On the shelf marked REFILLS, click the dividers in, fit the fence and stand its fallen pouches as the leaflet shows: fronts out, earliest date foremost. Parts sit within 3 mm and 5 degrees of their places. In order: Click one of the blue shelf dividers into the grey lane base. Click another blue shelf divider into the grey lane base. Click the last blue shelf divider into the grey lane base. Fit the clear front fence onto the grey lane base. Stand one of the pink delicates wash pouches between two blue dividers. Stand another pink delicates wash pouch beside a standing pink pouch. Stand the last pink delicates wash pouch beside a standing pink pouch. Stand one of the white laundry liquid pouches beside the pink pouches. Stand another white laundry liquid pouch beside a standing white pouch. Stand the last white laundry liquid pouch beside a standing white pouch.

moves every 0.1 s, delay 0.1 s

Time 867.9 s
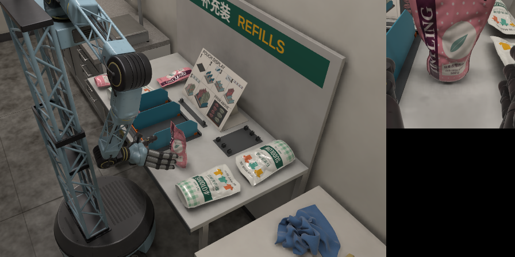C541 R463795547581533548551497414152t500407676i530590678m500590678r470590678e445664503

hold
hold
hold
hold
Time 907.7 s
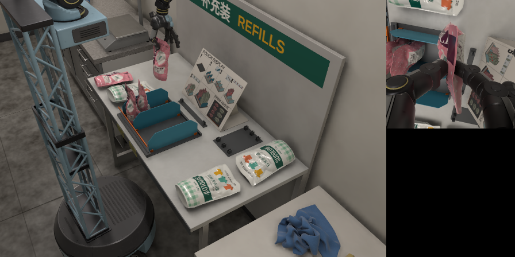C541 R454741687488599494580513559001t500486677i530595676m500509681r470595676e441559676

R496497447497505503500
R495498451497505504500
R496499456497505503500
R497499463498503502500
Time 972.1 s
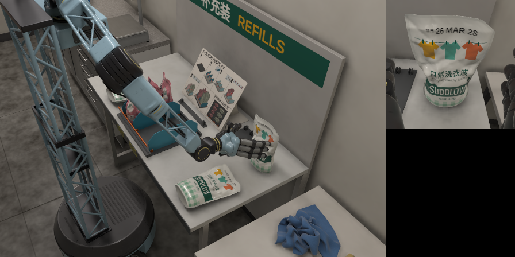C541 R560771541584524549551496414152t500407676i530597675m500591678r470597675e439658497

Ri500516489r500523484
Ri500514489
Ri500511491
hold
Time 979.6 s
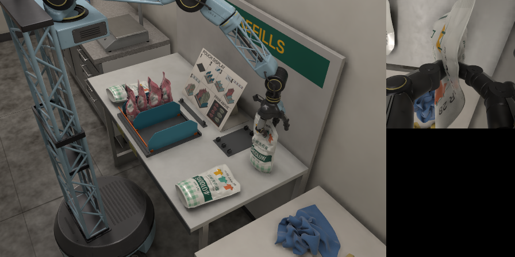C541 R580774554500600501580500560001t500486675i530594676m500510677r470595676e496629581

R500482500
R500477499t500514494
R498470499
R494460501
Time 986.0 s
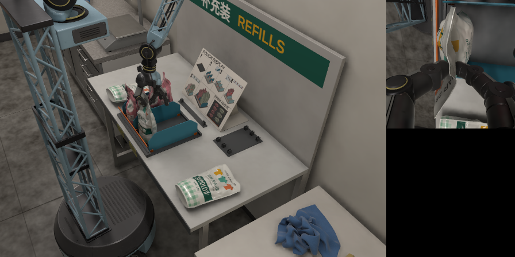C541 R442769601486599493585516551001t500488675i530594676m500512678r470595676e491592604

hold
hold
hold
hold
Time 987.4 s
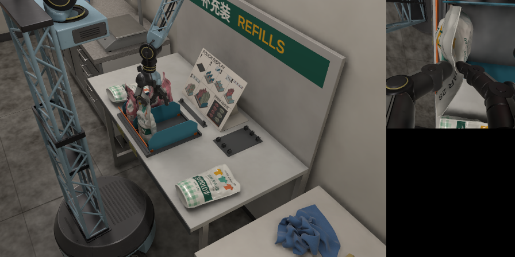C541 R442769601486599493585515551000t500492672i530594676m500514680r470595676e491592604

hold
Rm500472486
Rt500506499
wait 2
R500505500t500505499i500502500m500473486r500501500
R501505501t500496502i500511495m500485492r500511494
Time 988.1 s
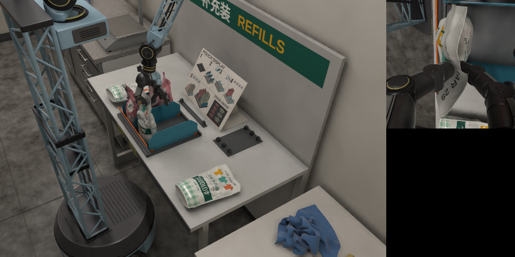C541 R442769601487599493585515551000t500494671i530594676m500516680r470595676e491592604

R502503501t500484504i500518490m500502497r500520489
R503501501t500478504i500524484m500511498r500518489
R502497501t500479504i500519487m500514500r500516489
R501490501t500484502i500512491m500513501r500512490
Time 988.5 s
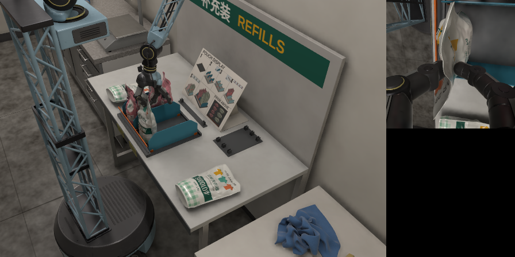C541 R443770602486599493585515551013t500482674i530612666m500517677r470612667e491592605

R501477500t500494500i500505496m500504500r500509493
R502466500t500500499
R501456501t500502500i500501499m500498500
R499452503t500502500
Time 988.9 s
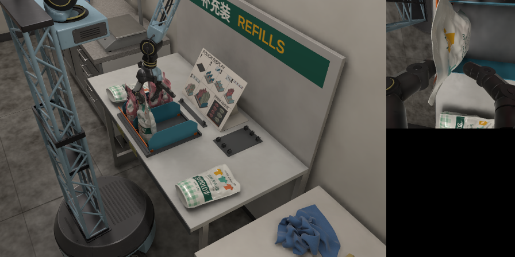C541 R443762602487599493585515551036t500469676i530624658m500528678r470625657e488583606

R492460514500504501500
R485472527499509501500i500502498
R478485541499513502500i500502498
R476494549499515503500
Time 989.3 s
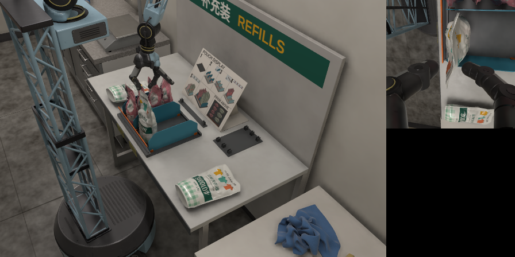C541 R441746607486599493588515546032t500471676i530623659m500527678r470625657e478565612

R474499551499515503500
R474501550498515503500e494505539
R474501550498514503500i500503497
R475501551498514503500
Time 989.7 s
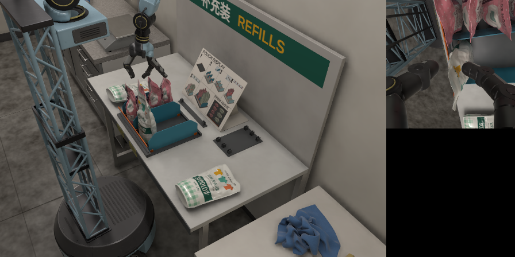C541 R431744627481598494595519526032t500471676i530623659m500526678r470625657e474564629

R474501551497514503500
R473500549496514503500
R476500543497512502500
R481499535497510502500
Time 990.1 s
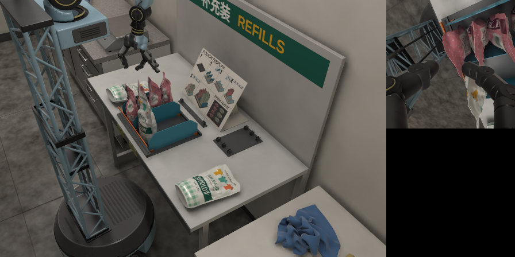C541 R421745648477597494597524505032t500471676i530622659m500526678r470625657e466565651

R485499529498508502500
R487499528498508502500
R487500528497507501500
R488501527496507501500e458498540
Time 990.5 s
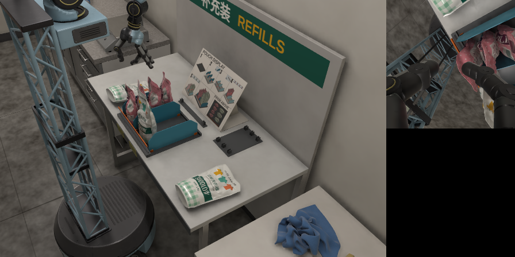C541 R414744661473596493596526492032t500471676i530622659m500526678r470625657e453564668

R487501526496507501500e462500534
R489503526496508501500e464503531
R489508528494511501500e461508534
R486513531492513501500e462514535
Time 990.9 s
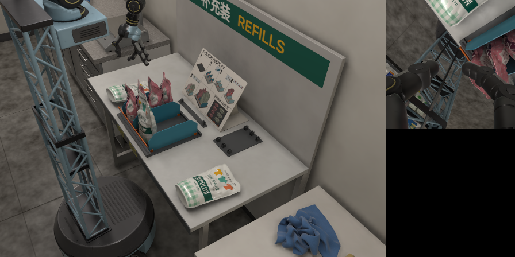C541 R409745672471595491594527480032t500471676i530622659m500526678r470625657e437563683

R485517532491515501500e463520535
R487523530488517500500e464528537
R490530527486519499500e466537537
R492536523484520497500e466544537
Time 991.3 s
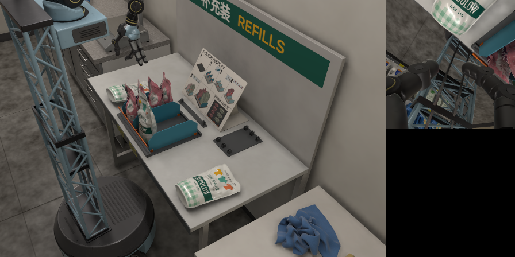C541 R404752684466593485587524457032t500471676i530622659m500526678r470625657e421572698

R495540518483520496500
R498542512482519494500
R501544508483517493500
R503546506486514493500
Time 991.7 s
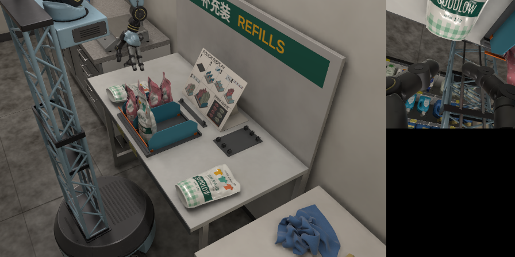C541 R401767691464589472572507431032t500471676i530622659m500526678r470625657e406591714

R504546505489511494500
R503543504
R502537504
R501526503
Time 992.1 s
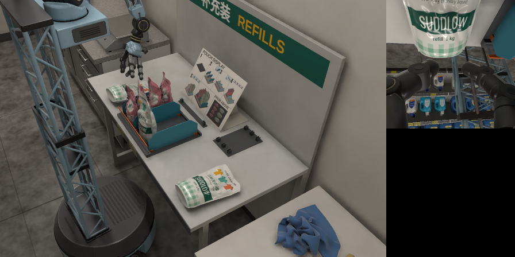C541 R403785693465586462560489421032t500471676i530622659m500526678r470625657e396614721

R501516501
hold
hold
R500499500
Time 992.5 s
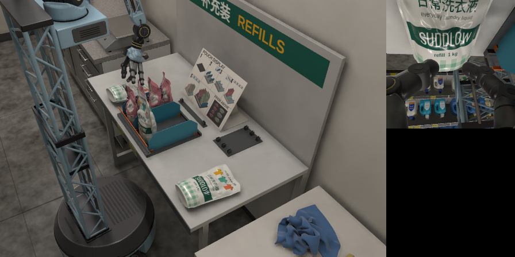C541 R403793694466586463560490421032t500471676i530622659m500526678r470625657e397622722

hold
hold
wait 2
R501501500
hold
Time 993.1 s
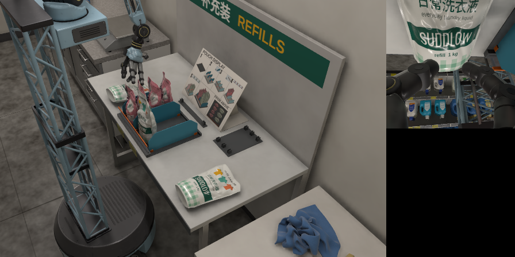C541 R403793694466586463560490421032t500471676i530622659m500526678r470625657e398621722

R500501499
hold
hold
hold
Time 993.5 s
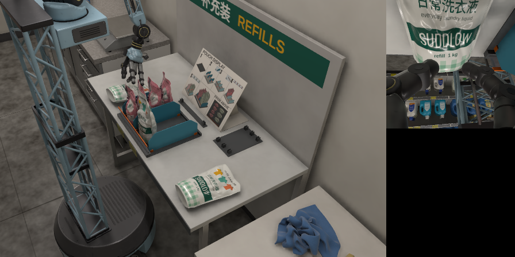C541 R403794694466586463560490421032t500471676i530622659m500526678r470625657e398622722

Rt500495502i500501499m500505501r500497502
Rt500477507i500493506m500521505r500489509
Rt500459505i500480513m500545504r500477515
Rt500447499i500472516m500549500r500480513
Rt500455494i500478512m500541495r500479510
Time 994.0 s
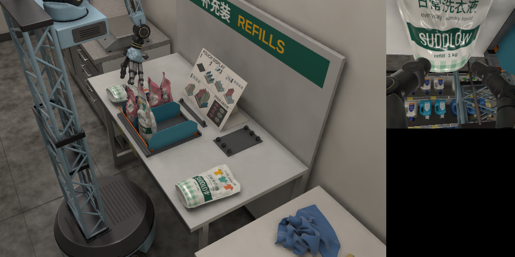C541 R403794694466586463560490421074t500451682i530614666m500549683r470611668e398622722

Rt500473494i500487506m500523495
Rt500488496
Rt500495498i500498501
hold
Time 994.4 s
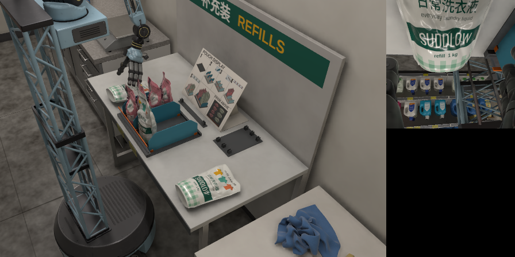C541 R403794694466586463560490421152t500410677i530591678m500589679r470591678e398622722

R501504501
R501509501500501500500
R501519502
R502529502
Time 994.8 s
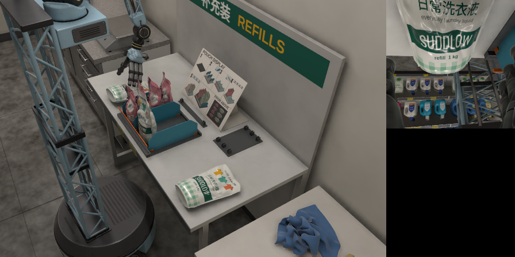C541 R403795694466586463560490421152t500407676i530591678m500590679r470591678e398623722

R502538502501501501500
R503542503501502501500e509541497
R504539503e505538497
R502531502501501500500e503530497
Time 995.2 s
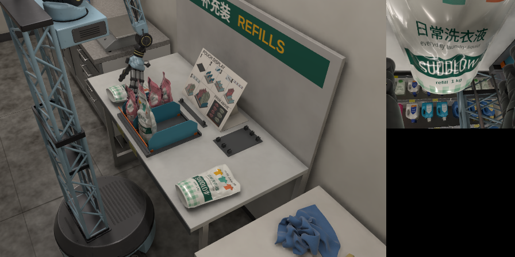C541 R404809696464586464559491420152t500407676i530591678m500590679r470591678e401637721

R501521501
R501513500
R501507500
R500503500
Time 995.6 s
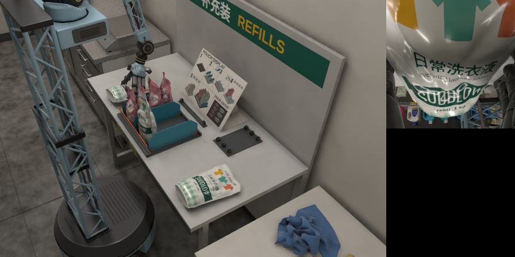C541 R405819696463586464558491419152t500407676i530591678m500590679r470591678e402647720

hold
hold
hold
hold
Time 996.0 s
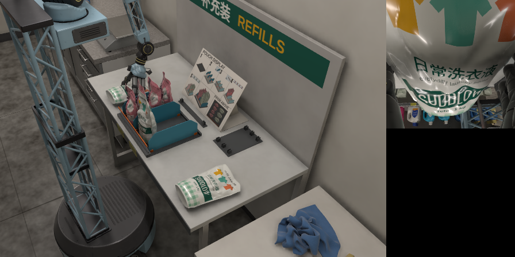C541 R405820696464586465558491419152t500407676i530591678m500590679r470591678e402648720

R500500500
Rt500504500i500496500m500497500r500496500
Rt500508500i500493500m500493500r500492500
Rt500510500i500490500m500491500r500491500
Rt500510500i500489500m500491500r500490500
R500499500t500509500i500488500m500490500r500490500
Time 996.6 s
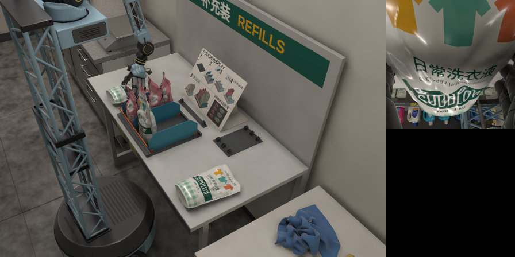C541 R405820696464586465558491419146t500414676i530585678m500583679r470582678e402648720

R500499500t500508500i500488500m500489500r500490500
R500499500t500508500i500487500m500489500r500490500
Rt500495500i500487500m500488500r500489500
Ri500487500m500488500r500488500
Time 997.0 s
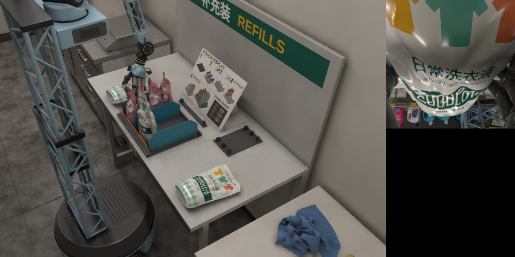C541 R405820696464586465558491419129t500422676i530572678m500574678r470571678e402648720

Ri500500501m500487500r500488500
R499498501501501500500m500487500r500488500
Rm500487500r500487500
R500498501t500511501i500496500m500498500r500498500
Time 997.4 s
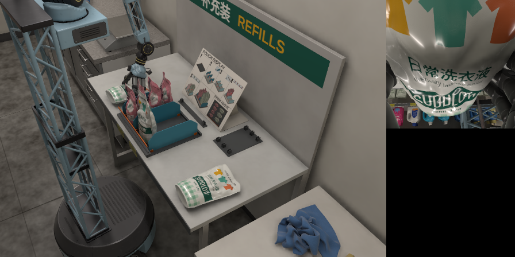C541 R405820696464586465558491419127t500413675i530570678m500564678r470562678e402647720

R500498500500500500500t500522503i500490501m500494501r500494501
Rt500530503i500486501m500489501r500489501
Rt500530502i500485500m500485500r500485500
Rt500526501i500486500m500485500r500485500
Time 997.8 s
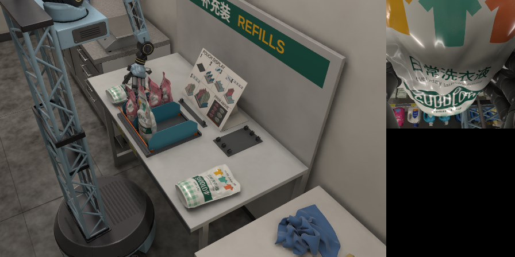C541 R405819696464587465558492419112t500426677i530564678m500561678r470559678e402647720

Rt500521499i500487500m500486499r500486499
Rt500520499i500487500m500486499r500485499
Rt500520499i500486500m500485499r500484499
Rt500521498i500485499m500484498r500484498
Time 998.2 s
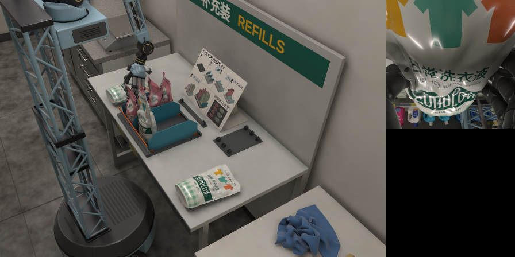C541 R405819696464587465558491419091t500439677i530557678m500554678r470552678e402647720

Rt500521498i500485499m500484498r500484498
Rt500522497i500485499m500484498r500484498
Rt500522497i500485499m500484498r500483498
Rt500519498m500485499r500485499
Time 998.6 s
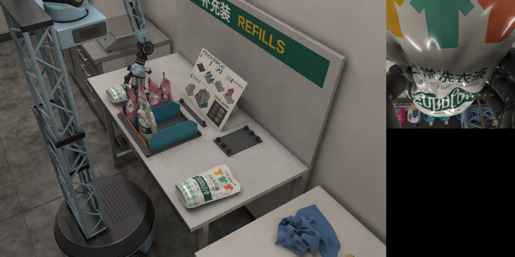C541 R405819696464586465558492419080t500444676i530550678m500547678r470547678e402647720

Rt500513499i500489499m500488499r500487499
Rt500509500i500491500m500491500r500489500
Rt500506500i500493500m500492499r500491499
Rt500505500i500494500m500493499r500492499
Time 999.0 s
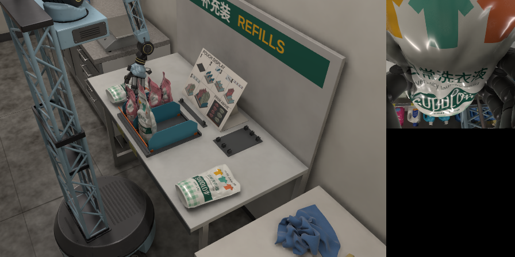C541 R405819696464586465558491419078t500444676i530549678m500545678r470545678e402647720

Rt500505500i500494500m500493499r500492499
Rt500506500r500492499
Rt500510500i500493500m500492499r500490499
Rt500515500i500491499m500490499r500489499
Rt500517500i500490499m500489499r500488499
hold
Rt500515500
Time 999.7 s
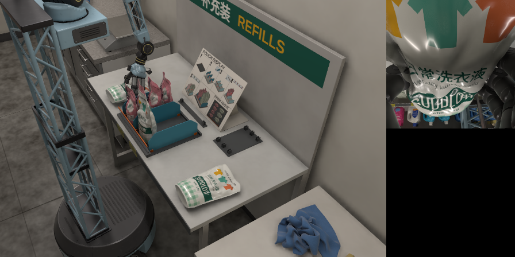C541 R405819696464586465558491419081t500441676i530548678m500545678r470545679e402647720

Rt500512500i500492500m500491499r500490499
Rt500510500i500493500m500492499r500491499
Rt500509500i500494500m500493499r500492499
Rt500508500
hold
Rt500511500i500493499m500492499r500490499
Rt500513500i500492499m500491499r500489499
Rt500514500
hold
Rt500513500
hold
Rr500490499
Rt500512500
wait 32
R501496502
R503492503
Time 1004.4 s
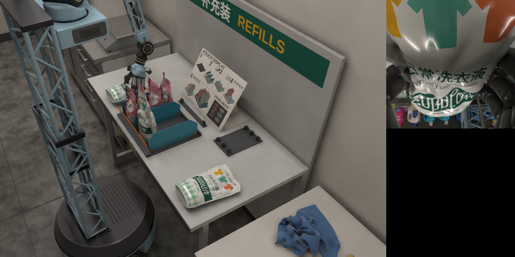C541 R405819696464586465558491419082t500440676i530548678m500546678r470545679e402647720

R505486505
R507479506501500499500
R510470508506500492500t500511500i500494500m500492499r500491499e490459505
R512464509512500484500t500510500r500492499e490444504
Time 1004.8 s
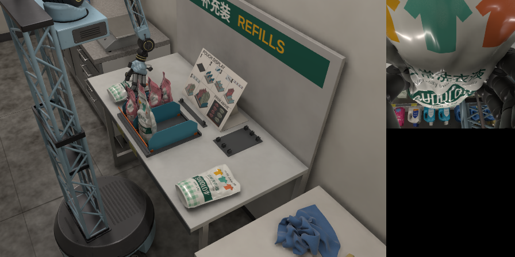C541 R407814698465588466557491419082t500440676i530547678m500545678r470544679e402642721

R510464507512500483500t500509500i500495500m500493499e499444500
R508471504509500486500i500495500r500493499e511456496
R508479502508500489500t500509500m500494499e520468493
R508481503508500489500e534471488
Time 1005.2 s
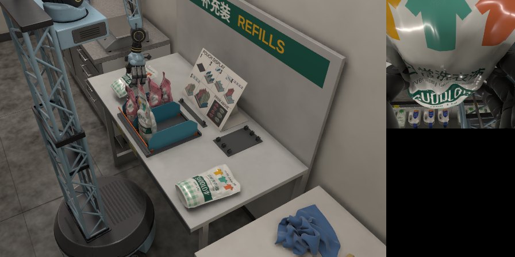C541 R411803701486597480555491417083t500439675i530548678m500545678r470544679e402623721

R506482503507500489500m500493499
R507483503507499490500t500511501e561482476
R509484505507499490500
R511486507508500490500t500512500r500492498e546491478
